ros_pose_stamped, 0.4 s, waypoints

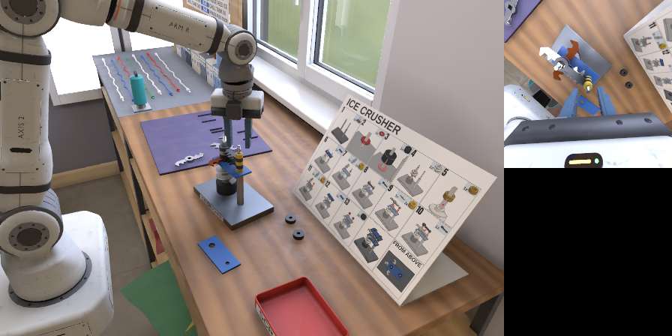R 514 62 204, 1 0 -100, 86 -51 1, 33. Camera 266 -694 643, 29 79 -54, 94 -35 0
pose: {position: {x: 0.5144, y: 0.0624, z: 0.2044}, orientation: {x: 0.870, y: 0.494, z: 0.005, w: 0.001}}
gripper: {position: 0.0326}

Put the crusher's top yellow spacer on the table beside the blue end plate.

pose: {position: {x: 0.5150, y: 0.0622, z: 0.1772}, orientation: {x: 0.870, y: 0.493, z: 0.005, w: 0.001}}
